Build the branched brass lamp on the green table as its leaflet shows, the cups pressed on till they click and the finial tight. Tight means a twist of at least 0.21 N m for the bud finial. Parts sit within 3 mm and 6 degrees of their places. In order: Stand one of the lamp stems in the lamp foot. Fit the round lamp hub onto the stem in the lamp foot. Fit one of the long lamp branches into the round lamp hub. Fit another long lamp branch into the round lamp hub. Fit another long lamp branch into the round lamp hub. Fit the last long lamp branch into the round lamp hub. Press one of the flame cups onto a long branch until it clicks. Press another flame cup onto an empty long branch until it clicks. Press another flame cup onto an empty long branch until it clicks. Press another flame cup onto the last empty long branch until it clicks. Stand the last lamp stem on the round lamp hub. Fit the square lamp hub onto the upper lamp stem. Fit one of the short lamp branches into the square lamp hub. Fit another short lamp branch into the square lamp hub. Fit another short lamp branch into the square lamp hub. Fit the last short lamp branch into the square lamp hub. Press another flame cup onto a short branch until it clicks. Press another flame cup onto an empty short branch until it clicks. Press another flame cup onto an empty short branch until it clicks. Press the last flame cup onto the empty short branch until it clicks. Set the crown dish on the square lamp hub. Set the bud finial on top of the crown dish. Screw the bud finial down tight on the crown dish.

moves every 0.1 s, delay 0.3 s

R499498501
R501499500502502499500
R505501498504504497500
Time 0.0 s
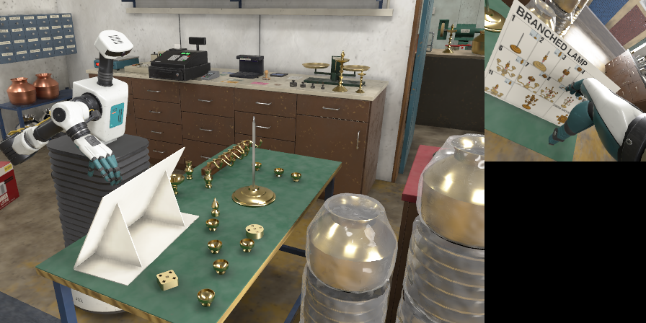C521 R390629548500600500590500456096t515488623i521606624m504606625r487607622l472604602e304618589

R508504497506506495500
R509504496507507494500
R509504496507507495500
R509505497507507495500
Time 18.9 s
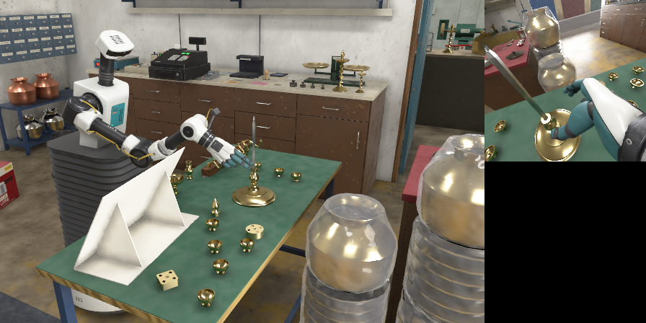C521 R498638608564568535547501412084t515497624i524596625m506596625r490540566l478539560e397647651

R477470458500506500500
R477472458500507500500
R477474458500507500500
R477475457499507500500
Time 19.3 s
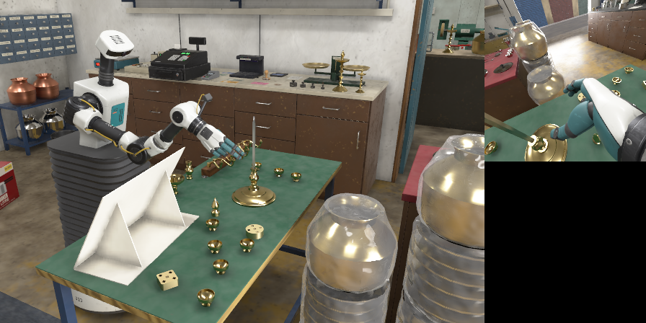C521 R491623591567568529538501408084t515497624i524596625m506596625r490540566l478539560e397639639

R478476460499506500500
R480478464500505500500
R485483473500504500500
R489488482500503500500
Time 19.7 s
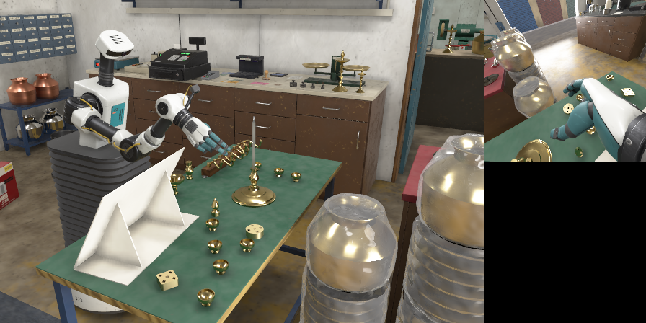C521 R480611569570568521528501404084t515497624i524596625m506596625r490540566l478539560e393630625

R495493493499502500500
hold
R500498502
hold
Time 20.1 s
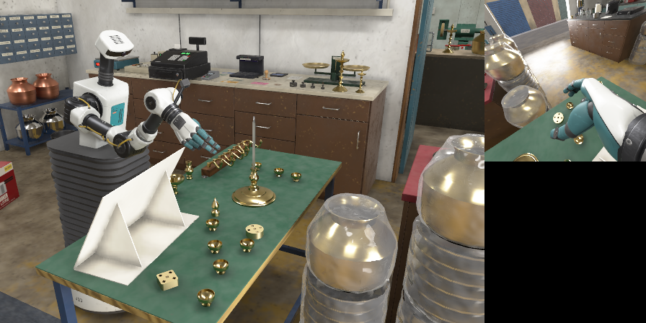C521 R474606559571568518523502403084t515497624i524596625m506596625r490540566l478539560e392625620

R499498501 B501500501
B505501510
B513504525
B522507542
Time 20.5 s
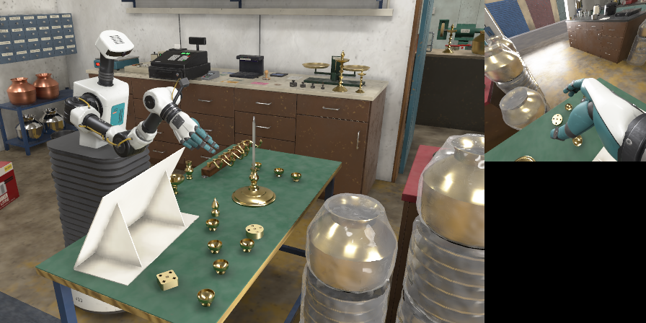C521 R474605558571568517522501402084t515497624i524596625m506596625r490540566l478539560e392625620

R504501503500500501500 B530509554
B534510563
B535511565
B532510561
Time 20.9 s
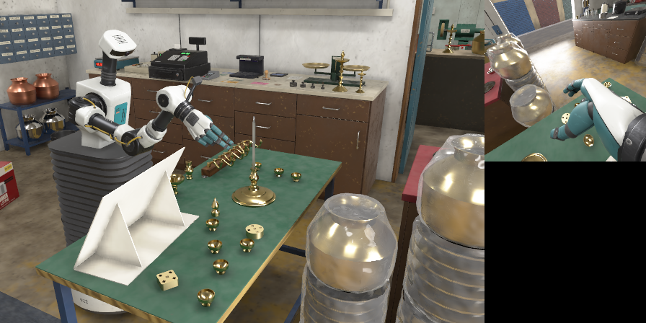C521 R489605567570568522529501404084t515497624i524596625m506596625r490540566l478539560e404625624

B527508551
B520506538
B511503520
R497497500
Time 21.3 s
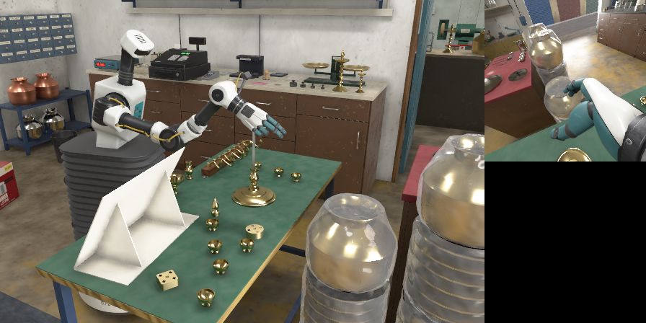C521 R535606602563569536548501412084t515497624i524596625m506596625r490540566l478539560e440625640

hold
hold
hold
hold
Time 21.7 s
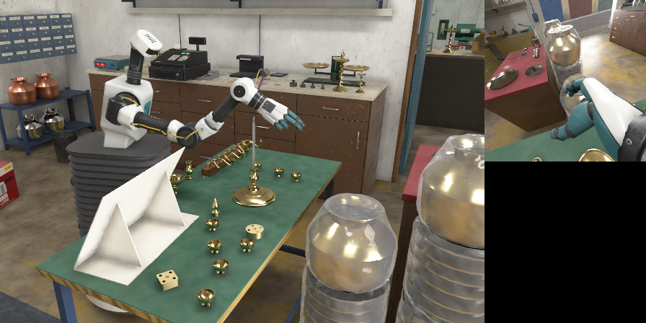C521 R544605612562568539552501415084t515497624i524596625m506596625r490540566l478539560e446625643

hold
hold
R497499500
R491504493499502501500
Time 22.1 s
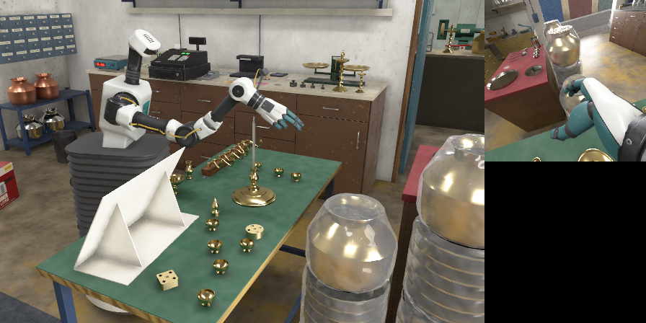C521 R544605612562568539552501415084t515497624i524596625m506596625r490540566l478539560e446625643

R485510484499505501500
R480516473499508502500
R478521463499510503500
R479523457498510503500
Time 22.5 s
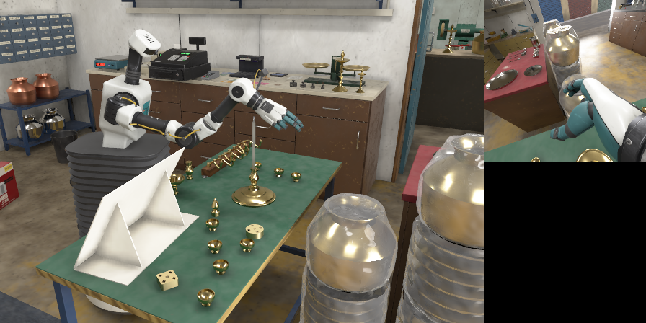C521 R541607609562569537550501414084t515497624i524596625m506596625r490540566l478539560e444628641

R480525454498511503500
R482524454498511503500
R483524453498512504500
R483525453499512504500
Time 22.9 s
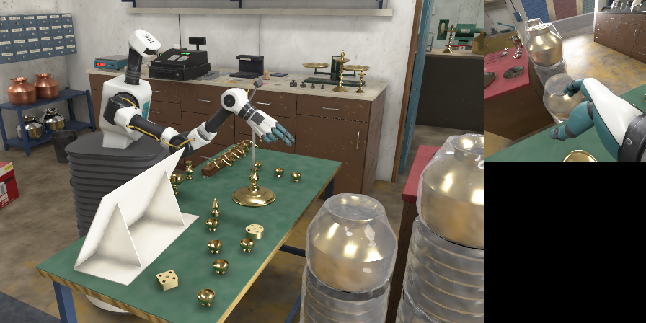C521 R534615595564572528539501408084t515497624i524596625m506596625r490540566l478539560e440634635

R483526454499511504500
R481527454499512504500
R479529457499512503500
R475534463499512503500
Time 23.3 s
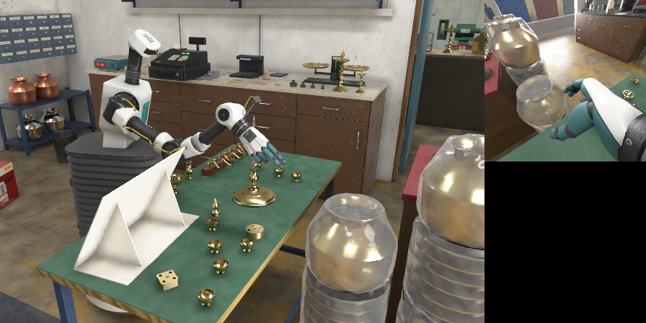C521 R527627574564576516523501403084t515497624i524596625m506596625r490540566l478539560e434637627

R472536470499511504500
R469538483499511504500
R467540495499511504500
R470543503500511504500
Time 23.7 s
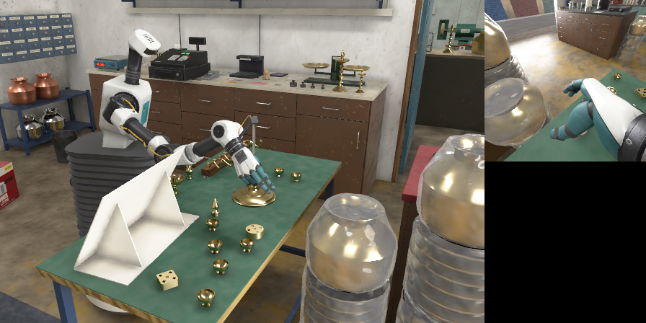C521 R518641555561579505506501400084t515497624i524596625m506596625r490540566l478539560e428640620

R476541506500510503500
R500496501500500500500
hold
hold
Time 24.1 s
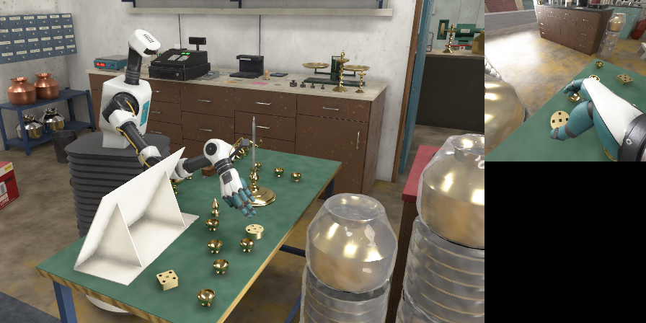C521 R505658550556582495491500400084t515497624i524596625m506596625r490540566l478539560e417652618

hold
hold
hold
R499492502500500499500e500494500
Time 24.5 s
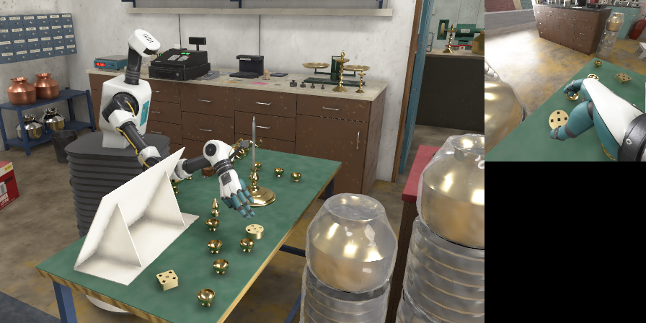C521 R505658550556582495491500400084t515497624i524596625m506596625r490540566l478539560e418651618

R499483502e500484502
R499472501e501473503
R498469501e502468504
R499472502e501469504
R500478502e501471505
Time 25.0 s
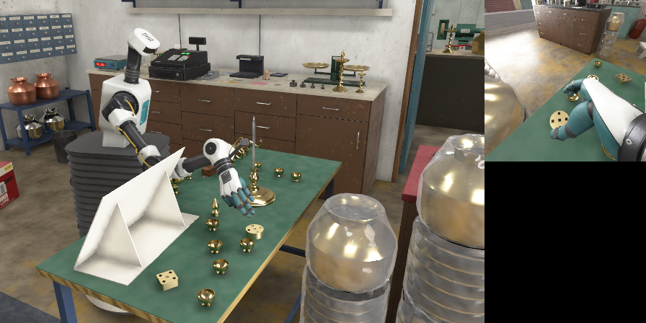C521 R505655550557582495491500400084t515497624i524596625m506596625r490540566l478539560e417649619

R500482501e500473505
R499485501e499474505
R499491501e499477505
R499497501
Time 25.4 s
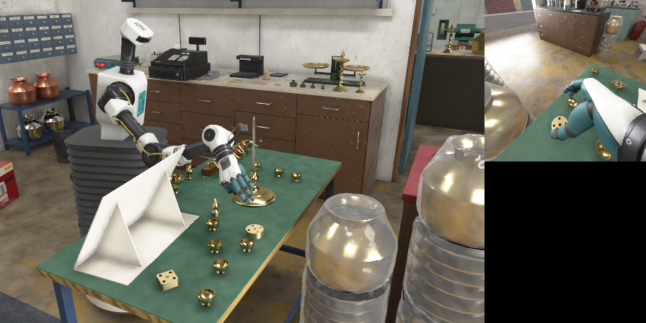C521 R505644550557582495491500400084t515497624i524596625m506596625r490540566l478539560e418636620

R499501502
R500501502500500501500
R500496501
hold
